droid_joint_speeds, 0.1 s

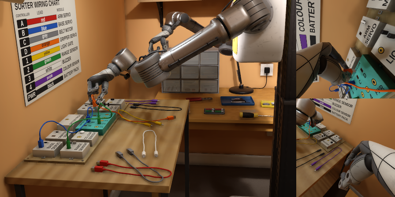R joints 5 55 7 131 75 -81 23, 498 -345 201, -12 32 -94, 94 34 0, 10, tips 17 32 122, 18 70 123, 6 47 80, -11 44 71. L joints 58 22 -73 84 12 -102 54, 707 122 97, 2 66 -75, -100 2 0, 0, tips 17 -40 134, 17 -62 135, 7 -49 68, -12 -46 60. Torso joints 760. Base. Camera 206 1549 545, 18 -94 -28, -98 -17 -4

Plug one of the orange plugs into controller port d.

[0.00, 0.00, 0.00, 0.00, 0.00, 0.00, 0.00, 0.90, 0.000, 0.000, 0.000, 0.000, 0.000, 0.000, 0.000, 0.000, 0.000, 0.000, 0.000, 0.000, -0.02, -0.06, -0.06, -0.15, -0.05, 0.06, 0.02, 1.00, 0.000, 0.000, 0.000, 0.000, 0.000, 0.000, 0.000, 0.000, 0.000, 0.000, 0.000, 0.000, 0.000, 0.000, 0.000, 0.00]
